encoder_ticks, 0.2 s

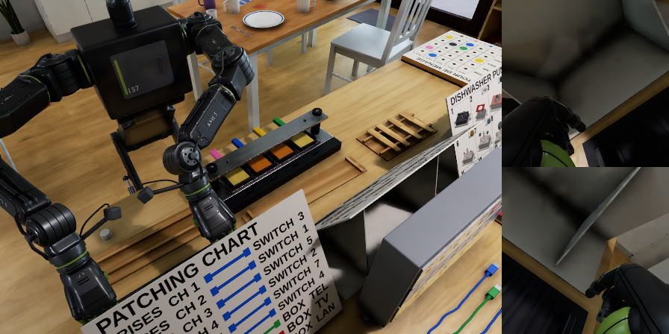R joints 100 46 -112 72 84 -44 28, 652 -316 63, 0 0 -100, 100 7 0, 50, tips 15 3 124, 15 92 126, 6 43 74, -10 40 66, -21 39 59. L joints 97 -7 -109 53 72 -64 73, 635 -75 67, 0 0 -100, -100 -8 0, 50, tips 15 -2 124, 15 -90 126, 6 -44 74, -10 -40 66, -22 -39 60. Torso joints 404. Base. Camera 1068 -205 767, -61 34 -71, 53 85 -5
3185,2567,775,2865,3005,1547,2369,50,15,3,124,15,92,126,6,43,74,-10,40,66,-21,39,59,3155,1974,806,2652,2870,1322,2879,50,15,-2,124,15,-90,126,6,-44,74,-10,-40,66,-22,-39,60,404,0,0,2048

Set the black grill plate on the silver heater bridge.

3169,2563,774,2855,3006,1562,2366,41,15,9,124,15,84,125,7,44,74,-10,40,65,-21,39,59,3118,1974,842,2640,2820,1312,2873,41,15,-8,124,15,-82,125,6,-44,74,-10,-40,66,-21,-39,60,405,0,0,2048
